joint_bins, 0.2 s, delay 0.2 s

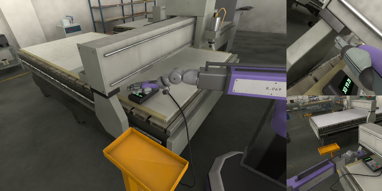R joints 73 87 86 5 -30 -6, 294 -695 61, 13 -31 -94, 32 -88 33, 26, tips 56 104 75, 26 140 92, 5 150 97, -17 141 93, -40 120 81. Torso joints 505. Camera 810 -229 548, -62 -56 -56, -64 77 -6

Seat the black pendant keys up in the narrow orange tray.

131 123 147 91 137 170 73 128 128 128 128 128 128 128 128 128 128 128 128 128 128 128 128
